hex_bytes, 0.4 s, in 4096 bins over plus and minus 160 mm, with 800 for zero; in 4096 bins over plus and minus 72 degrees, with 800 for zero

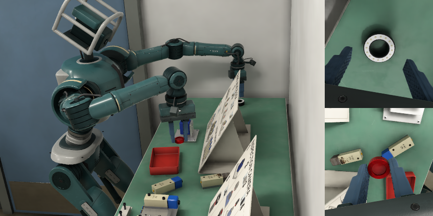R -4 688 1339, 0 100 0, -99 0 -13, 31. L 303 852 2106, 0 100 0, 18 0 -98, 78. Base. Camera 1740, -3 40 92, 100 9 0

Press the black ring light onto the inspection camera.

800800800800800800CF3800803A288008008004AC800800800
